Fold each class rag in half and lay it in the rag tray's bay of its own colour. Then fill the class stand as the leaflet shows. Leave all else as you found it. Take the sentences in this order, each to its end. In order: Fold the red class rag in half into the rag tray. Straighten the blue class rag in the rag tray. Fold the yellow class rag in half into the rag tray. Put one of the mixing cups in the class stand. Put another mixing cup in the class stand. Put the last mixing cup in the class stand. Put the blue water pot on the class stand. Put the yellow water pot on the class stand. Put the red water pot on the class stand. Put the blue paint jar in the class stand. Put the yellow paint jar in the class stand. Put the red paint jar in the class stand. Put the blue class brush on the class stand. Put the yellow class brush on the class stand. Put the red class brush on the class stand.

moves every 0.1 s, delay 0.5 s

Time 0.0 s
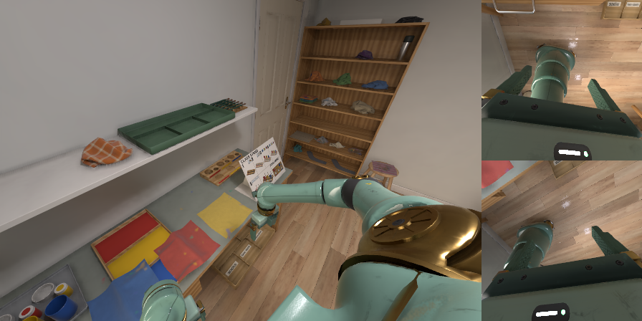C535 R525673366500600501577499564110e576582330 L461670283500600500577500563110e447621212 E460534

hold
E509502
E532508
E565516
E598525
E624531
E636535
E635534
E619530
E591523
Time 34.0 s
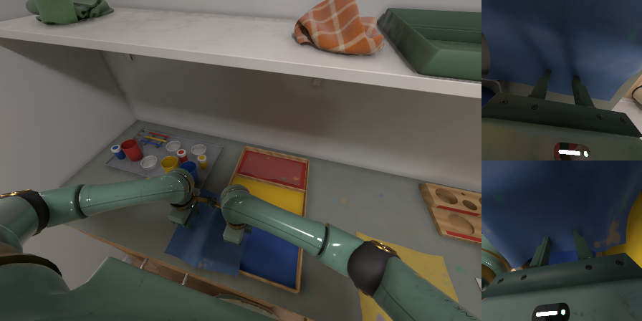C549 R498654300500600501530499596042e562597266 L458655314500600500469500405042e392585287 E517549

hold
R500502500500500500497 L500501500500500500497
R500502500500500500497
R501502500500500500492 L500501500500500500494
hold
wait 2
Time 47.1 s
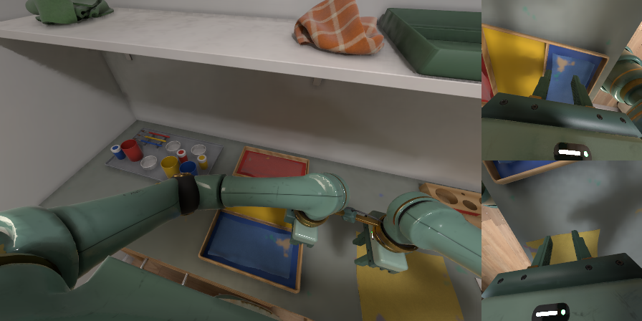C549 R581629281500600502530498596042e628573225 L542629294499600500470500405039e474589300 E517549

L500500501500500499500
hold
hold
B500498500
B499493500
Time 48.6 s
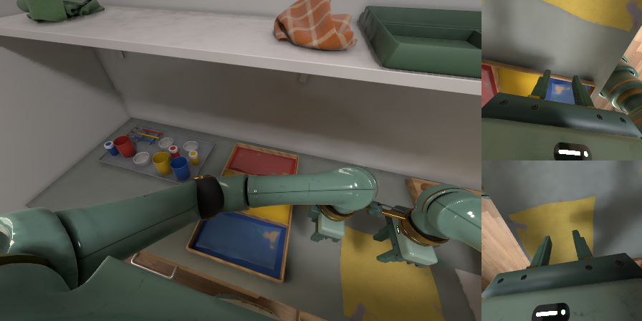C549 R590628283500600500529500596042e630570222 L552628295500600500470500405042e481587298 E517549

B494471500
B495477499
B496484499
B498492500
hold
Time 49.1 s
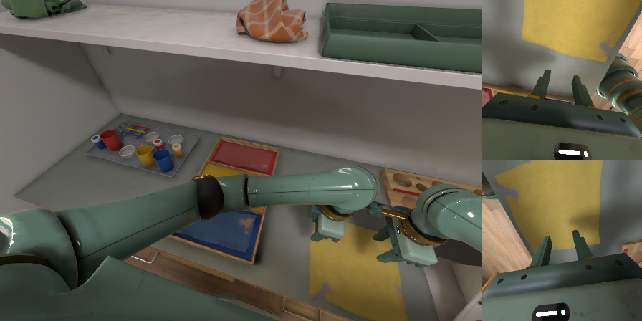C549 R590628283500600500529500596042e629570222 L552628295500600500470500405042e481586298 E517549

hold
hold
hold
hold
hold
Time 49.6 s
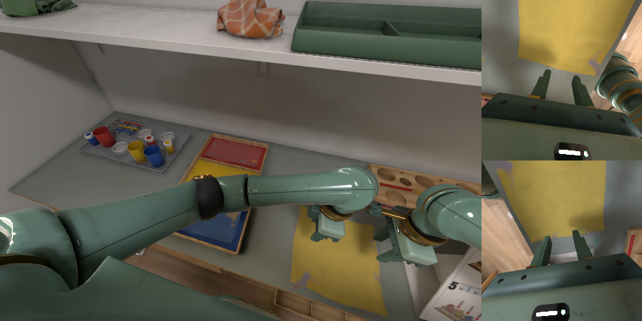C549 R590628283499600500529500596042e629570222 L552628295500600500470500405042e480586298 E517549

R501510500 L501510500
R504521499 L504522499
R506533498 L506534499
R507541498 L507540499
R506540497 L507539499
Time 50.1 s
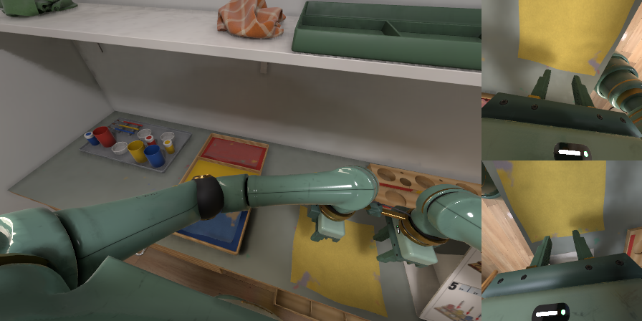C549 R590628283500600500529500596042e629570222 L552628295500600500470500405042e481586298 E517549

R504534497 L505534499
R503524498 L503524499
R501514499 L500515499
R500509500 L499510499
R500507500 L500508500
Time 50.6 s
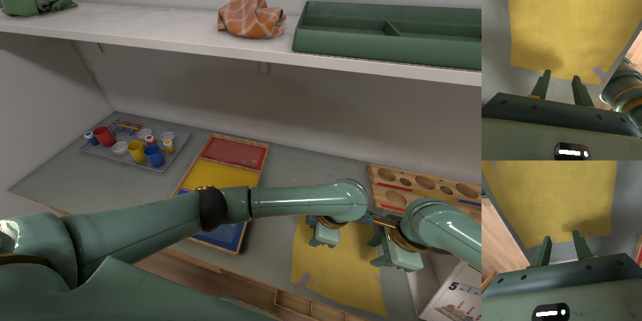C549 R593642282499600500530500596042e627575220 L554641295499600500470499405042e482591292 E517549

R500505499 L500506500
R500503499 L500504500
hold
R500501500
hold
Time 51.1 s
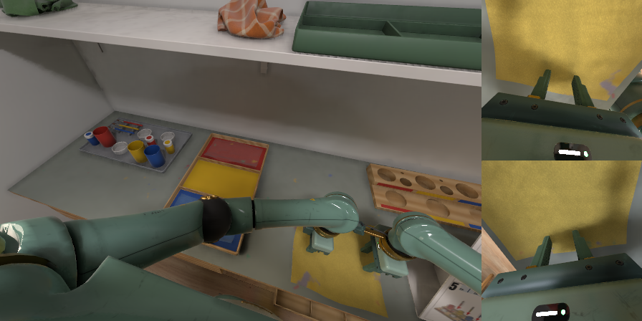C549 R594654282500600500529500596042e625580219 L556653295500600500470500405042e484593288 E517549

hold
R500501500500500500497 L499502500500499500497
R500501500500500500496 L499502500500499500508
R500501500500500500509
L500502500
R500501499500500500496 L500502500500500500496
hold
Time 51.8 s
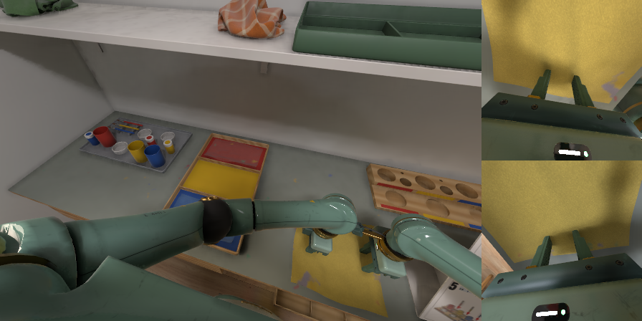C549 R594655282500600500529500596042e625581219 L556655295500600500470500405042e484593288 E517549

hold
R500501500
R500501500500500500493 L499502500500500500493
hold
hold
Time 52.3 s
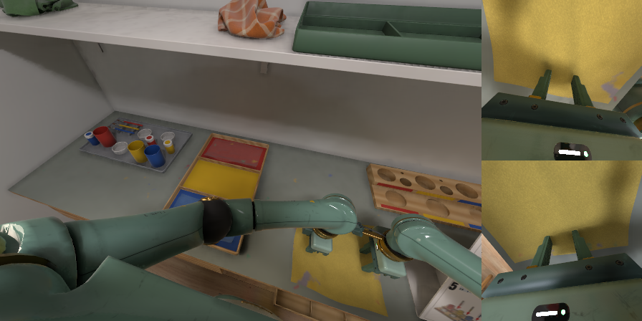C549 R594655282500600501529499596037e625581219 L556655295500600500470500405036e484593288 E517549

hold
R500501500500500500493 L499502500500500500493
hold
hold
hold
R500501500500500500493 L500502500500500501493
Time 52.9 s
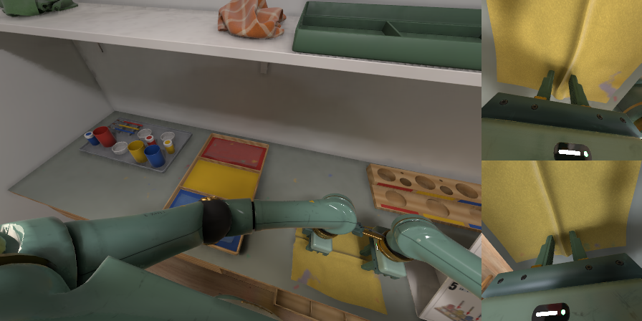C549 R594655282500600501529499596030e625581219 L556655295500600500470500405030e484593288 E517549

hold
hold
hold
R500501500500500500493 L499502500500499500493
hold
hold
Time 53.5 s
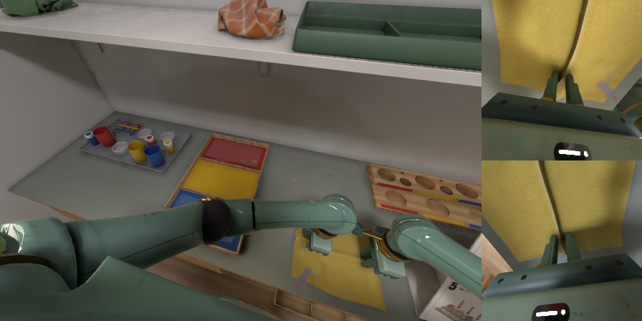C549 R594655282500600501529499596016e625581219 L556655295500600500470500405016e484593288 E517549

hold
R500501500500500500497 L499502500500500500497
hold
R500501500500500500505 L500502500500500500505
hold
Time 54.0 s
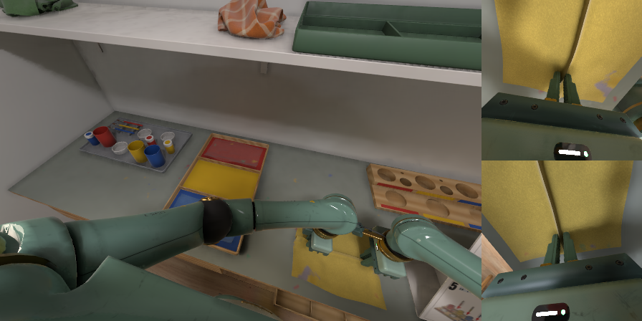C549 R594655282500600501529499596009e625581219 L556655295500600500471500404009e484593288 E517549

R500501500500500500495 L499502500500500500495
hold
hold
hold
hold
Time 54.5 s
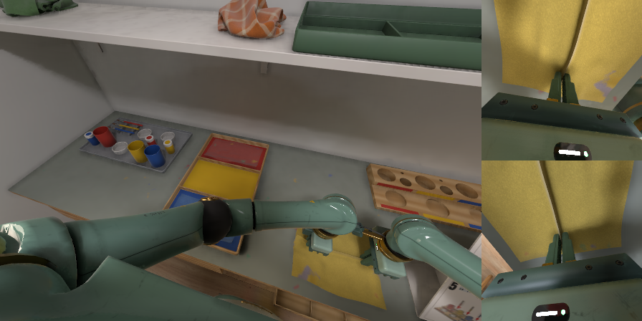C549 R594655282500600501529499596005e625581219 L556655295500600500470500404005e484593288 E517549

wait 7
R500496500 L499497500
R500490500 L499490500
R500481500 L500481500
R500475499 L499475500
R500472499 L499472500
R500471500499500500500 L500471500
R500469501 L499470500
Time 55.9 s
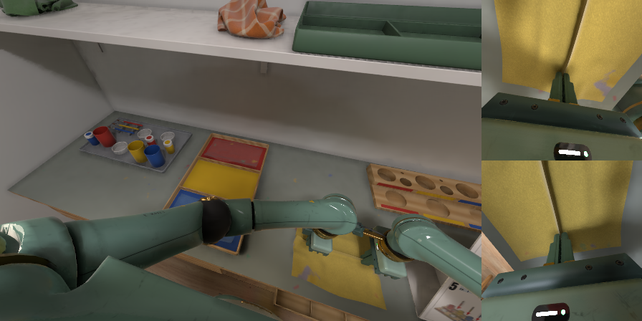C549 R594653281500600501529499596002e625580218 L556653295500600500470500404002e483593288 E517549

R499468502500500500500 L498468501
R497465504501500500500 L497465503501500500500
R496463505501500499500 L496463504
R495465506501500499500 L494465505501500500500
R494469508501500500500 L493468506502500500500e496475523
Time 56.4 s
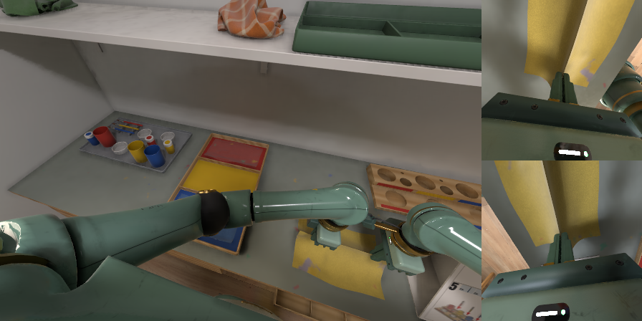C549 R594640281500600501529499596002e628574218 L556640295500600500470500404002e483591291 E517549

R494476508502500500500 L493476507502500500500e495476522
R493483509502500499500 L492484508502500500500e494486515
R491492510503500499500 L490492509502500500500
R489497513503500499500 L487497512503500500500
R484499516503500499500 L483500515503500499500
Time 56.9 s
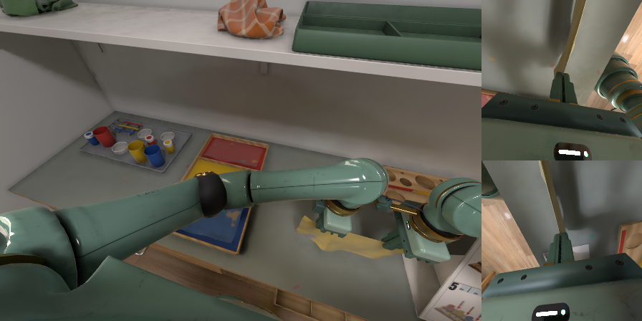C549 R592621284501600503529497596002e631567221 L553621297502600503470503405002e483584298 E517549

R481500519504500498500 L479501519504500499500
R477501522505500498500 L476501523505500499500
R474500524506500498500 L473501525505500499500e472506508
R471500527506500498500 L470501527506500499500e469508506
R469500530507500498500 L467501529506500499500e466507506
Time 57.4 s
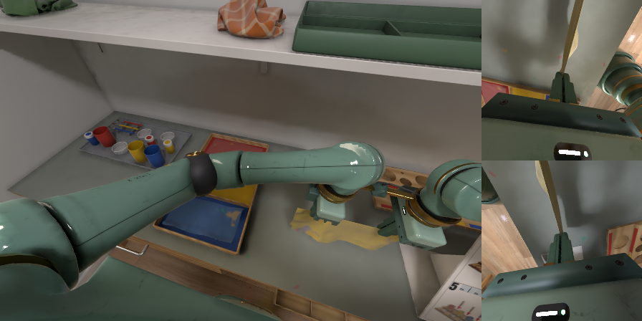C549 R587615290502600508529492595002e630566228 L548615302502600508470508405002e478578306 E517549

R467501532507500498500 L465501531507500499500e463507505
R464501533507500498500 L463501533507500499500e462507503
R463500534508500497500 L462500535507500499500e460507500
R462499535508500497500e464511531 L461500536507499498500
R461500536508500498500 L459501536507499498500
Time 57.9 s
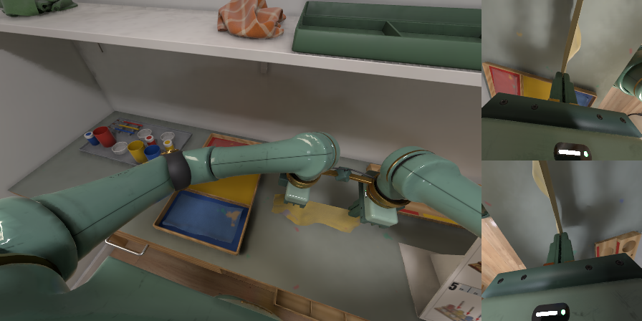C549 R573615304505598517529483594002e623572243 L534615315506598517471518406002e463581311 E517549

R461500536508500498500 L459501536508500498500
R461500536508500497500 L459500536508500499500
R461500536508500497500 L459500536507500499500e465504489
R462500535508500498500 L461500536507500498500e468505487
R462500533508500498500 L462501535507499498500
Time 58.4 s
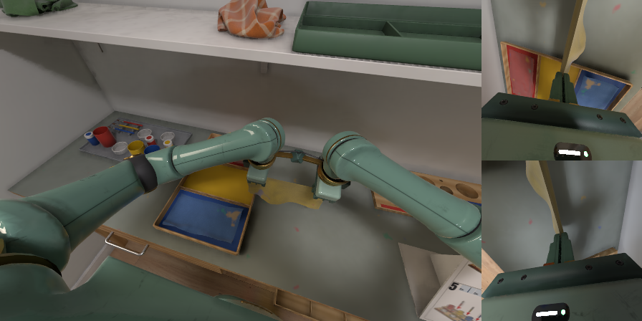C549 R551616324509595530528469591002e602578264 L511616336510595530472531409002e438585311 E517549

R464500531507500498500 L464500533507499498500
R466500530507500498500 L465500531507500498500
R468500528507499498500 L467500529506500499500
R471499526506499499500 L470499527506500499500
R475499523505500499500 L474500524505499498500
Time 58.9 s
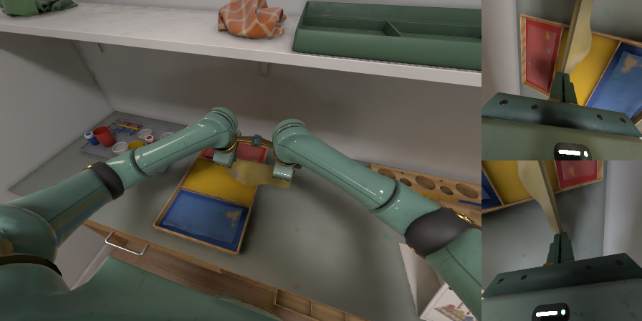C549 R532616342512590541527457586002e584579275 L492616354513591540473542414002e422587307 E517549

R478500520505500499500 L476500521504499498500
R481500517505500499500 L480500517504500499500
R485500514504500499500 L485500513503500499500
R491500509 L489500510
R495500506 L494499506501500500500
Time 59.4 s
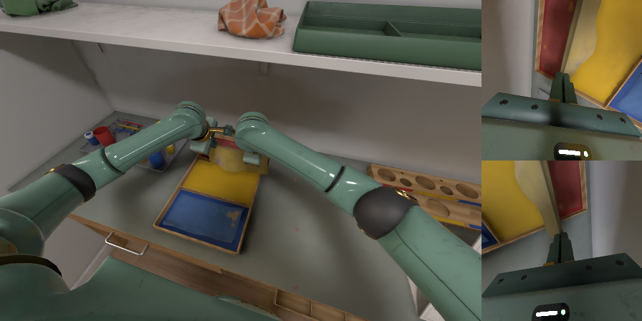C549 R513616358515585550525447581002e558573283 L473616371516585551475553419002e406583302 E517549

R498500503501500500500 L498499503
L499500500501499500500
hold
hold
hold
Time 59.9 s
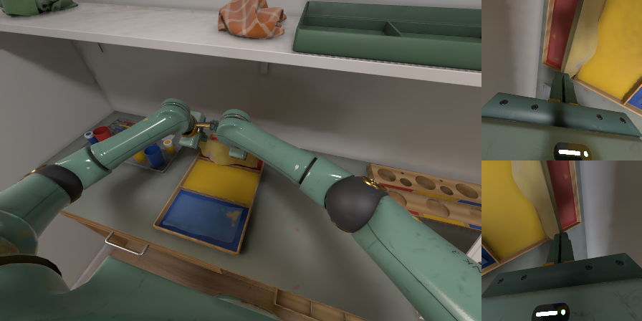C549 R505616365516582555524443579002e548569284 L466616377517583554475556421002e403581301 E517549

hold
hold
hold
hold
hold
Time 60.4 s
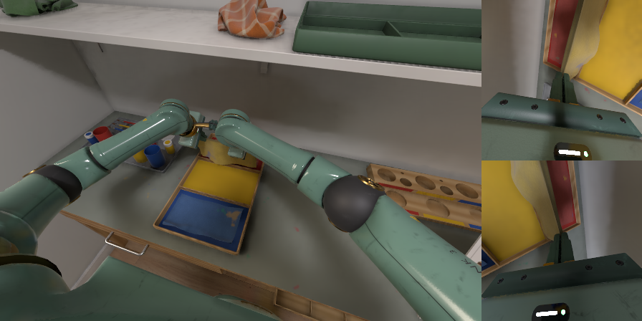C549 R505616366516582555524442578002e547569284 L465616378517582555476557422002e402581300 E517549

R501502499 L500502500
R500505499 L500505499
R500509499 L499509498
R500512498 L499512497
R500514497 L499515497
R499516496 L499516496
R499516495 L499515496
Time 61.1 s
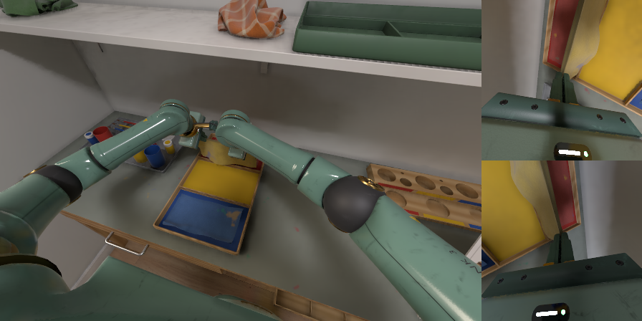C549 R505617365516582555524443578002e547569284 L466617378517582555476557422002e402581300 E517549

R498514495 L498514495
R498513494 L498512493500500500500
R498512491499500500500 L497511491499500501500
R497510488498500500500 L496511489498500501500
R496510485497500501500 L496511486497500501500
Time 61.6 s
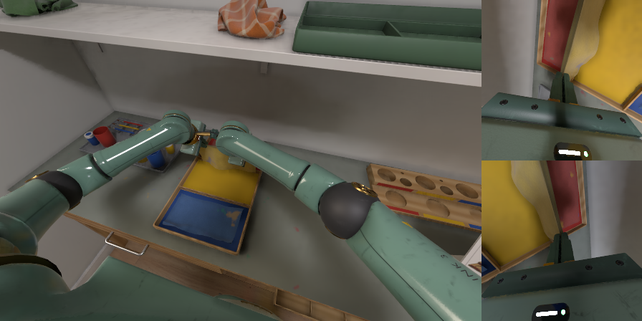C549 R504625364516582555524443578002e545571282 L465624376517582555476557422002e402584298 E517549

R496511484497500501500 L495511484497500501500
R496511483496500501500 L495511483497500501500
R495511483496500501500e502506497 L495511483497500501500
R495511484497500501500e501505498 L495511484497500501500
R495512485497500500500e500507496 L495512484496500501500
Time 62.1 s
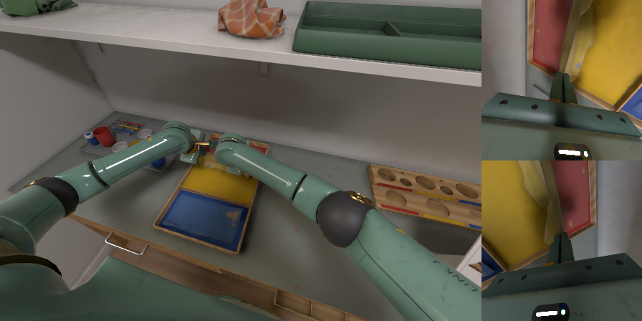C549 R503631360516583554524444579002e545575280 L464631372516583553475555420002e401586295 E517549

R496513485497500500500e500508496 L496513484497500501500
R495514484497500501500 L495515484497500501500
R495515483497500501500 L495516484497500501500
R496516483497500501500 L495516483497500501500
R496515484497501501500 L495514484498500501500
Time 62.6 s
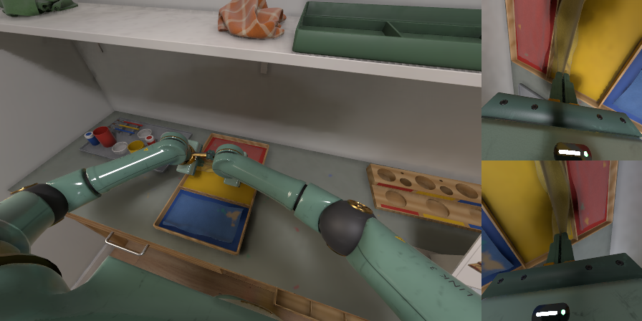C549 R500639350514587548525450583002e547581278 L461638362514587547474549417002e396586291 E517549

R496513486 L495513486498500501500
R496511488498500500500 L496511488498500501500
R498509491 L497508491498500500500
R499506494499500501500 L498505495499500500500
R500503496 L499503497
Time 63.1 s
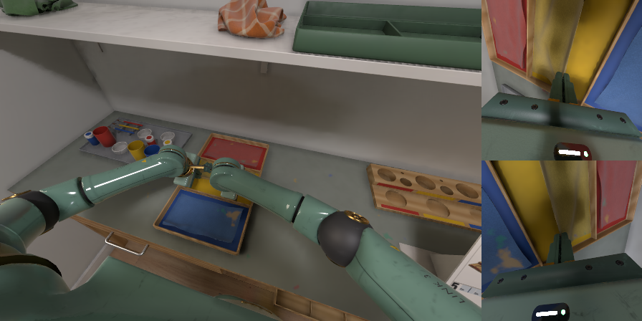C549 R498646342513589543526455585002e547584275 L459646354513589543474545415002e394587288 E517549

hold
hold
R500499500
R500499500500500499515 L500499500500500500514
R500499500500500499505 L500499500500500500505
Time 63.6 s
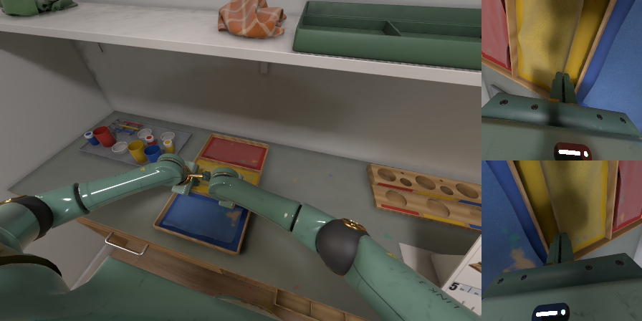C549 R496651337512590541527457586002e547588273 L457651349513591540473542413002e393587285 E517549

L500499500500500500496
R500500499500500500497
hold
hold
R500499500500500501504 L500500499500500500504
hold
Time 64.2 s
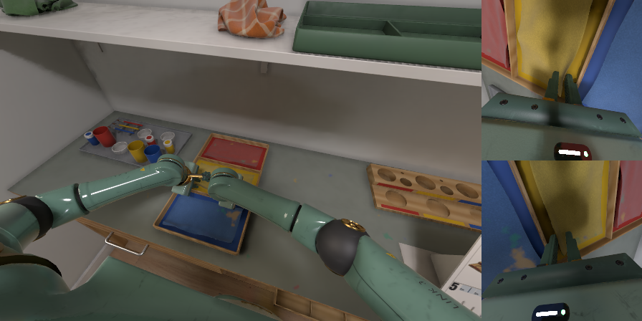C549 R496651337513590541526457586004e547588273 L457651349513591540473542413004e393587285 E517549

R500499500500500500500
hold
L500499500
R500497499 L500496500
R500493499 L500493499
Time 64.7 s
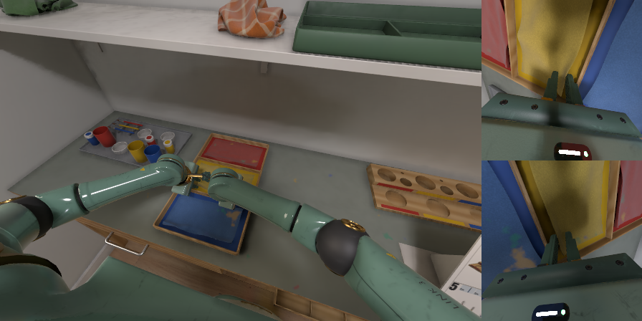C549 R496651337512590541527457586016e547588273 L457651349513591540473542413016e393587285 E517549

R500488499 L500488499
R499484499 L500483498
R499481498 L500481498
R501478497 L499478498
R505471495 L493470498
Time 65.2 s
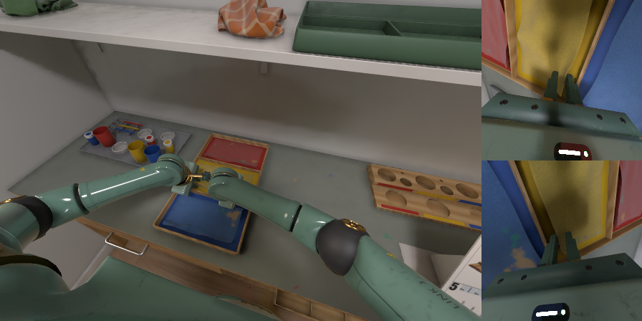C549 R496651337512590541527457586016e547588273 L457650349513591540473542413016e392587285 E517549

R509465492e516496504 L488464498
R514465490 L483465499
R518470488 L481470501
R519482488 L481482502500499500500
R518493489499501500500 L481493502500498500505
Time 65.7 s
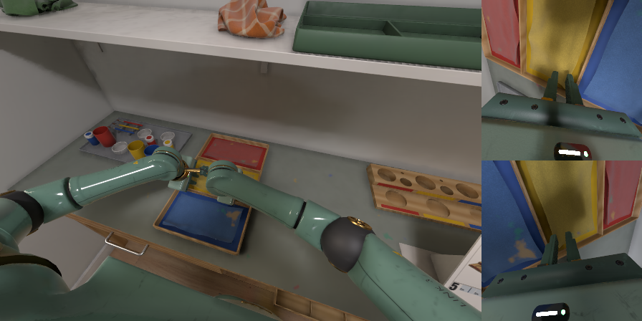C549 R496642336512590541527457586016e550587274 L457641348513591540473542413016e390583286 E517549

R518499489499503500500 L481498502499497499500
R519499489499504500504 L481498503499496499500
R520499488499505501500 L481498503499494499500
R520499487499506502500 L480499503499493498500
R521498487499507502500 L479499504500492497500
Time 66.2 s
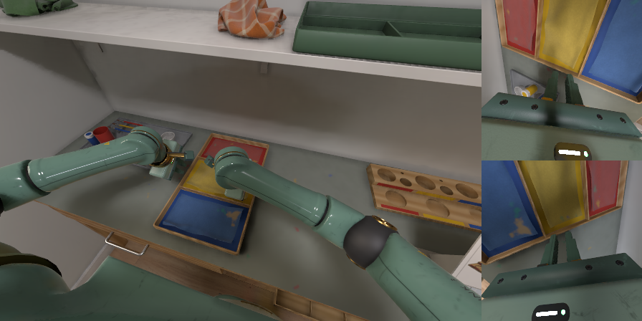C549 R504626331511590542527457586016e560587274 L448626349512590541474543413016e381571285 E517549

R522498487499508502500 L479498504500491497505
R523499486499509502500 L479498504499489497500
R524499486498510502500 L479499503498488497506
R524499486498511503503 L478498503498487496500
R523500487498510503500 L479498504499488496500
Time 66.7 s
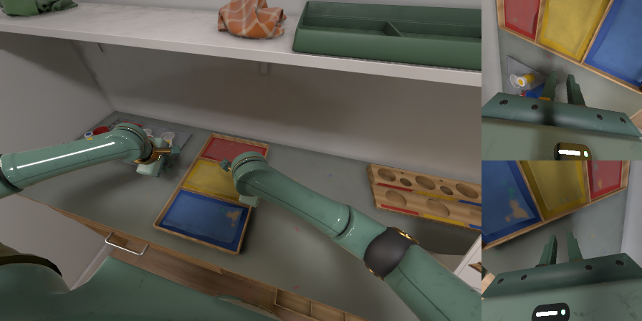C549 R514625325513591539534459584020e569591270 L437625350511591540483542411021e376563282 E517549

R514500492499506501496 L487499502500492498500
hold
R500500500500501500500
R500500500
hold
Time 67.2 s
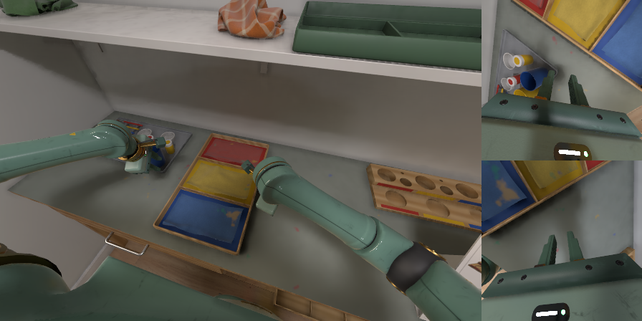C549 R526624317514592535550462578023e579594265 L425624352508591540505540409029e373555279 E517549

hold
L500499500
hold
hold
R511499494499505501500 L491499501499494498504
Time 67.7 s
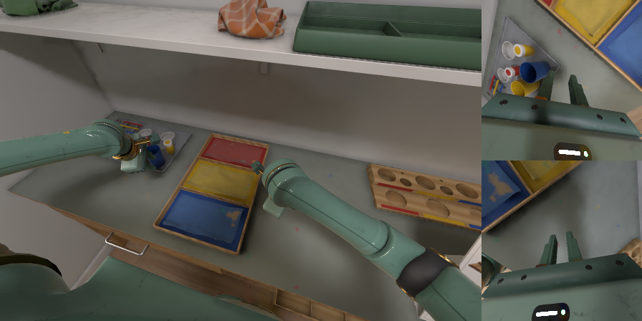C549 R530624315515593534555464575019e582594263 L422624353507591541512540409029e372553279 E517549

R521498488498510503505 L481499503498487496509
R526498485499513504500e527492493 L478499505498484495500
R526498485499514504500e531486495 L478499505498484495504
R526499486498514504500e529488493 L479499504499483495500
R526500486497514504500e525492489 L478499504499483496505
R526499486498514504500 L479499504498483495500
R525499486498514504500 L479499504498483495504
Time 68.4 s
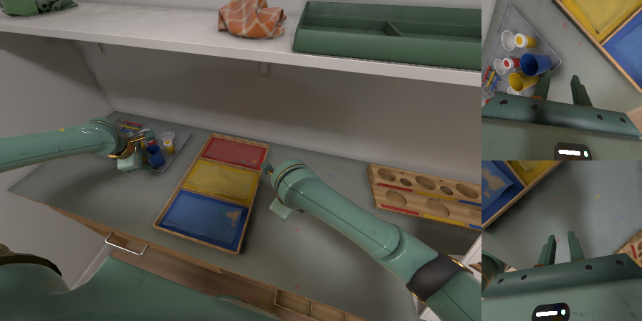C549 R536624312515594531563466570024e586594261 L417624354506591540524538411038e372551278 E517549

R524500486498514504500 L479499504498482495500
R523500486498514504500 L480499504498482495505
R523500487498514504500 L480499504498483495500
R523499487498515504505e517496482 L480498503498483495505
R523499487498514504500 L481499503499482495500
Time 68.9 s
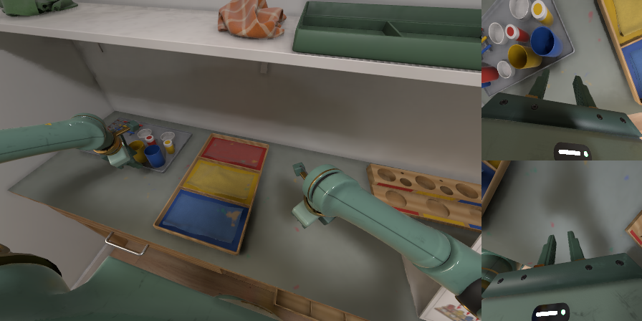C549 R550623305515596524581474552024e600589256 L405624357502592538555531422051e371547277 E517549

R523499488498514504500 L482500504499483496504
R521500488498514504500 L483500504498484496500
R520500488498513504500 L484499503498484495504
R519500489499512504500 L484500503499484495500
R519500490499512503500 L484500503499484496504
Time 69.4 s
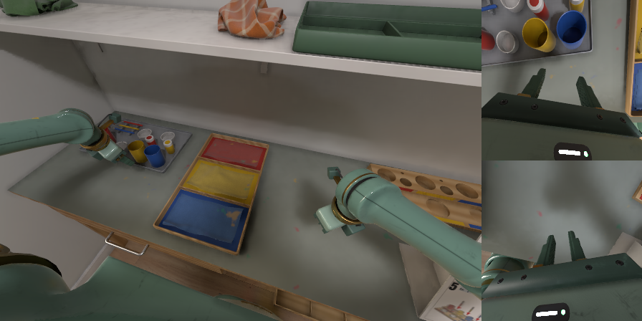C549 R563623297513598517594482528029e611586247 L394623359499594535580522444061e370545277 E517549

R518499491498512503500 L486499502498485496500
R516499491498511503500 L487499502498487496503
R515500491499510503500e507496484 L487499502499488497500
R514500492499510503500 L488499502499488497500
R513500493499509503500 L490499502499489497500
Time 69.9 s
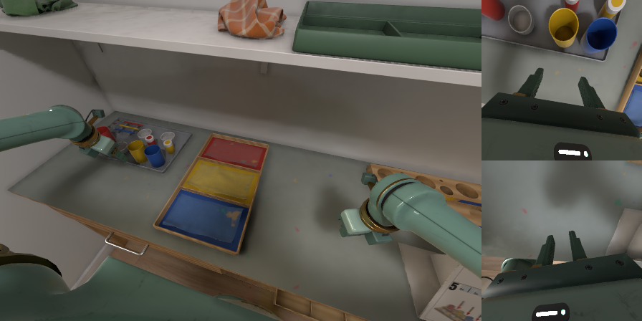C549 R574623291509599512599490505029e620582236 L385624361497595532595512472073e370546277 E517549

R511500494499508502500 L491500502499490497504
R510500494499507502500 L492500501499491498500
R509500495499506502504 L493500501499492498500
R507500496499505502500 L495499501500494498500
R506499497499504501497 L495499501500495499500
